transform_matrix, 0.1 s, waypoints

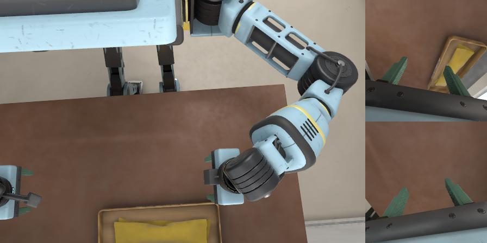R 522 -236 121, 0 0 -100, 100 -1 0, 77. L 514 221 157, 0 -26 -97, 100 0 0, 77. Base. Camera 527 155 893, -20 1 -98, 5 100 0
right matrix: 0.006 1.000 0.001 0.522 1.000 -0.006 -0.004 -0.236 -0.004 0.001 -1.000 0.121; gripper: 0.077
left matrix: 0.002 1.000 -0.001 0.514 0.967 -0.002 -0.255 0.221 -0.255 -0.001 -0.967 0.157; gripper: 0.077
base: 0.000 0.000 0.000

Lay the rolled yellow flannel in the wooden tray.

done
